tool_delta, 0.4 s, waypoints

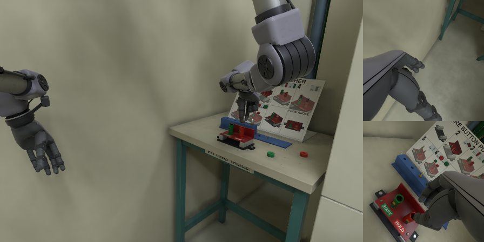R 262 274 914, 0 100 0, 47 0 88, 24, tips 15 27 124, 22 66 125, 5 66 125, -11 40 66, -27 37 59. L -362 318 566, 40 79 -46, 12 -54 -83, 96, tips 15 12 123, 26 -105 124, 5 -106 125, -16 -106 122, -40 -102 103. Base. Camera 1253, 0 30 95, 100 -1 0

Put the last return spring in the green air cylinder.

R504539483500500500501t500499500i500501500m500501500r500500499l500500500 L500499500 B500500500
